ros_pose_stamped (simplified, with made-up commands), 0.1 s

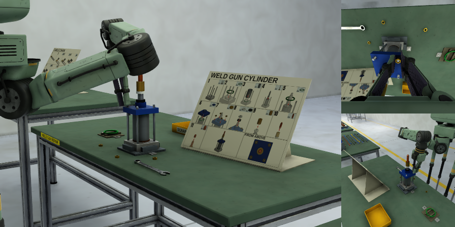R 625 99 174, 11 -10 -99, 2 100 -10, 13. Base. Camera -196 -1355 408, 56 81 -17, 82 -57 0
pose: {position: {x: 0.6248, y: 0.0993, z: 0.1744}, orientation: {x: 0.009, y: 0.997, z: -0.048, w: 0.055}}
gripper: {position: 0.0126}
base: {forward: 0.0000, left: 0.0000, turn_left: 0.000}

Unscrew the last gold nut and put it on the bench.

pose: {position: {x: 0.6256, y: 0.0952, z: 0.1744}, orientation: {x: -0.240, y: 0.968, z: -0.066, w: 0.037}}
gripper: {position: 0.0090}
